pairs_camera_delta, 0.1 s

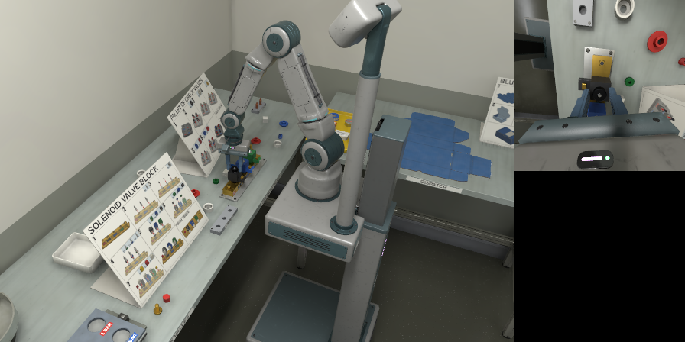R -87 -14 1759, -1 80 60, -98 -14 17, 36. Base. Camera 1148, 1 -80 -60

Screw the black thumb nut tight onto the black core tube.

position x=+0 y=+0 z=+0 rotation rx=+0.2 ry=-25.5 rz=-18.5 | base forward=+0 left=+0 turn_left=+0.0
